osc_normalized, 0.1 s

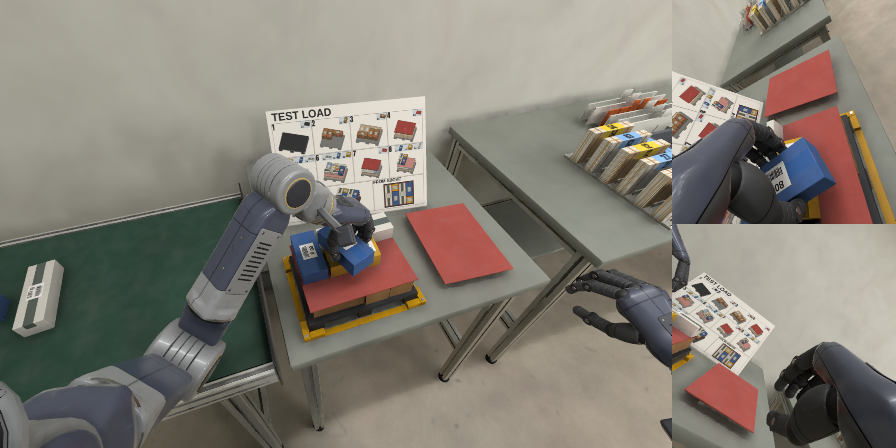R 431 -361 172, 64 30 -71, 64 30 71, 23, tips 15 28 125, 21 65 126, 4 65 125, -12 66 121, -28 67 110. L 504 32 163, 0 0 -100, -71 70 0, 49, tips 15 -15 124, 21 -79 126, 4 -79 125, -13 -79 122, -28 -78 109. Base. Camera 112 9 644, 68 9 -73, 12 -99 0

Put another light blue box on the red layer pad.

[0.000, 0.000, 0.000, 0.000, 0.000, 0.000, 0.53, 0.000, 0.000, 0.000, 0.000, 0.000, 0.000, 0.000, 0.000, 0.000, 0.000, 0.000, 0.000, 0.000, 0.000, 0.000, 0.027, -0.127, 0.002, 0.000, -0.007, -0.109, 0.29, 0.000, 0.000, 0.000, 0.000, 0.000, 0.000, 0.000, 0.000, 0.000, 0.000, 0.000, 0.000, 0.000, 0.000, 0.000, 0.000, 0.000, 0.000]
